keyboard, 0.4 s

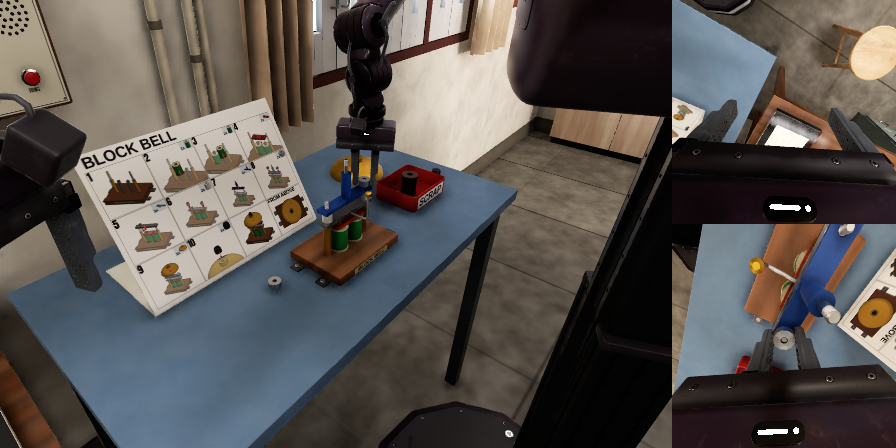R 58 411 784, 0 100 0, -99 0 16, 24. L -220 225 205, 0 100 0, -29 0 -96, 110. Base. Camera 1382, 0 56 83, 100 0 0

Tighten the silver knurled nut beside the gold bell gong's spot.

R> e48 x8
